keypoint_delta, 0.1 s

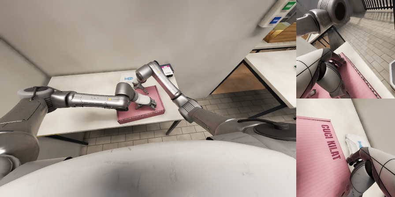R -55 637 454, 28 96 -9, -70 27 66, 103, tips 9 -10 133, 25 107 136, 6 112 135, -11 113 132. L -19 626 291, 0 100 0, -100 0 -8, 104, tips 9 10 133, 25 -112 135, 6 -113 135, -11 -113 131. Base. Camera 723, 0 86 51, 100 0 0

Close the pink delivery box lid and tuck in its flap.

R500500500498501503504499496t500500500i500498500m500500500r500500500 L501507500503498497494500498t500500501i500500500m500500500 B500500500
